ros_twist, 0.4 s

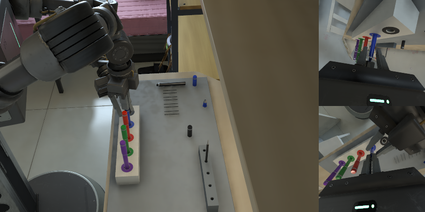R 430 -196 1040, 0 0 -100, 46 89 0, 5. L 426 -183 1002, 20 -85 -49, 97 23 0, 26. Base. Camera 382 -942 1742, 14 70 -70, 97 -24 -4

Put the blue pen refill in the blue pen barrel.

right_twist: {linear: {x: 0.033, y: -0.014, z: -0.005}, angular: {x: 0.02, y: 0.03, z: -0.09}}
right_gripper: {position: 0.022}
left_twist: {linear: {x: 0.001, y: -0.003, z: -0.014}, angular: {x: 0.00, y: 0.00, z: 0.00}}
left_gripper: {position: 0.026}
cmd_vel: {linear: {x: 0.000, y: 0.000}, angular: {z: 0.000}}
